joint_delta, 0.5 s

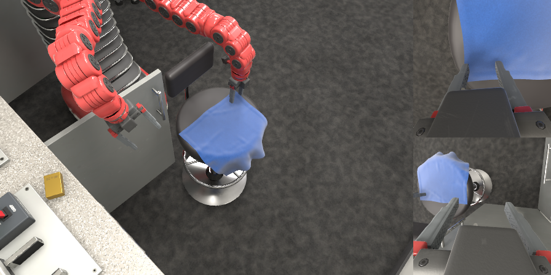R joints -26 36 28 4 7 -37 -18, 715 -249 880, 23 28 -93, -12 -94 -31, 80. L joints -12 24 11 5 6 -31 -9, 701 208 609, 0 0 -100, -1 -100 0, 45. Torso joints 475. Camera 1154 -474 1716, -32 36 -88, 72 69 2

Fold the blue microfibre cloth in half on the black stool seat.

L516497495494504512469497
